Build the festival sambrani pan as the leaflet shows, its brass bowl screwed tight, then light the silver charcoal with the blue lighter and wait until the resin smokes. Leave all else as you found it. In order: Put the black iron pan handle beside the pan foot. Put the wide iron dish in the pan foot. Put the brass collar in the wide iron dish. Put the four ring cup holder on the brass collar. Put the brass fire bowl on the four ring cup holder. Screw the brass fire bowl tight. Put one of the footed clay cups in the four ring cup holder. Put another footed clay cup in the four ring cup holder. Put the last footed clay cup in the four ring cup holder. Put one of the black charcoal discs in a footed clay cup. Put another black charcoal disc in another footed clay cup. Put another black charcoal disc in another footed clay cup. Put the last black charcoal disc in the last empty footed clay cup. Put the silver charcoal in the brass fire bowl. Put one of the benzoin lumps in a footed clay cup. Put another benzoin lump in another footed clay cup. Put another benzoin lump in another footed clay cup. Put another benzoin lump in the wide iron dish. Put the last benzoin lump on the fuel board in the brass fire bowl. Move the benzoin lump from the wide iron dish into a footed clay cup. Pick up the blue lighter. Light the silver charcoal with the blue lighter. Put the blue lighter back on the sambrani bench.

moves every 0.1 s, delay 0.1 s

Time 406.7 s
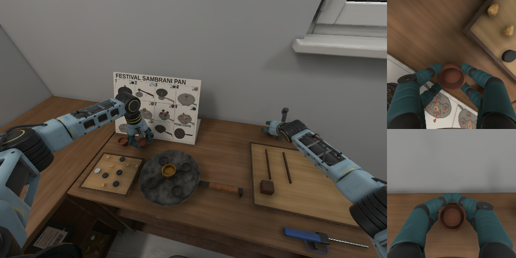C545 R601631385518564575597500478000t519496630i519507630m481531631r481471631e597580269 L442634366501600501412501452030t519523631i519477631m481477631r481523631e404566300 E512545

hold
hold
hold
hold
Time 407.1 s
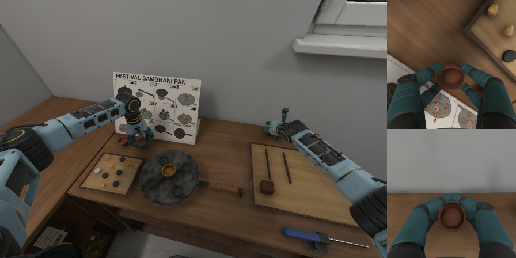C545 R601631385518564575597500478000t519496630i519507630m481531631r481471631e597580269 L442634366501600501412501452030t519523631i519477631m481477631r481523631e404566300 E512545

hold
hold
hold
hold
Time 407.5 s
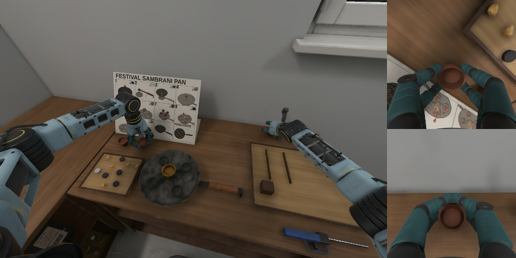C545 R601631385518564575597500478000t519496630i519507630m481531631r481471631e597580269 L442634366501600501412501452030t519523631i519477631m481477631r481523631e404566300 E512545

hold
hold
hold
hold
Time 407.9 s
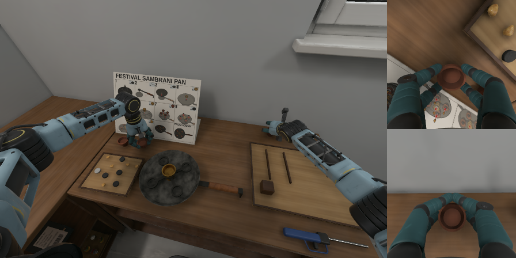C545 R601631385518564575597500478000t519496630i519507630m481531631r481471631e597580269 L442634366501600501412501452030t519523631i519477631m481477631r481523631e404566300 E512545

hold
hold
hold
hold
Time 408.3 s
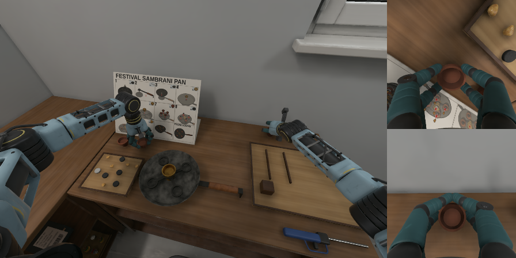C545 R601631385518564575597500478000t519496630i519507630m481531631r481471631e597580269 L442634366501600501412501452030t519523631i519477631m481477631r481523631e404566300 E512545

hold
hold
hold
hold
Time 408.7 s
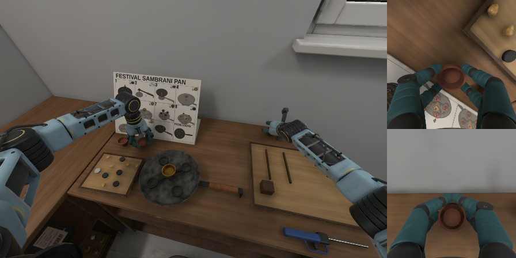C545 R601631385518564575597500478000t519496630i519507630m481531631r481471631e597580269 L442634366501600501412501452030t519523631i519477631m481477631r481523631e404566300 E512545

hold
hold
hold
hold
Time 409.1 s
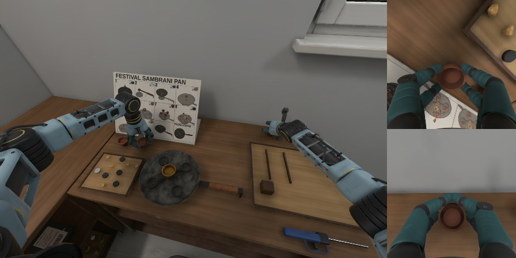C545 R601631385518564575597500478000t519496630i519507630m481531631r481471631e597580269 L442634366501600501412501452030t519523631i519477631m481477631r481523631e404566300 E512545

hold
hold
R500495498 L500496499
R500491497 L501493498
